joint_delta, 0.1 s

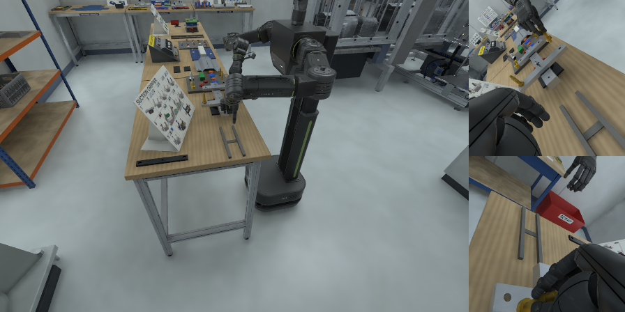R joints 64 42 -74 140 56 -72 35, 349 -15 1062, 0 1 -100, 51 86 1, 3, tips 13 30 104, 20 42 105, 5 49 105, -8 36 47, -18 35 43. L joints 91 73 -93 87 127 -80 -80, 469 357 1091, 0 0 -100, 1 100 0, 64, tips 12 -1 105, 17 -77 105, 4 -77 105, -11 -78 102, -23 -79 90. Torso joints 816. Base. Camera 663 1138 1595, -19 -71 -67, -97 24 2

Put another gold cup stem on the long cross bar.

R513465437482447522540497t500511496i499498499m500492496r500500500l501499501 L498500499501500503499500t500500500i500500500m500500500r500500500l500501501 T502
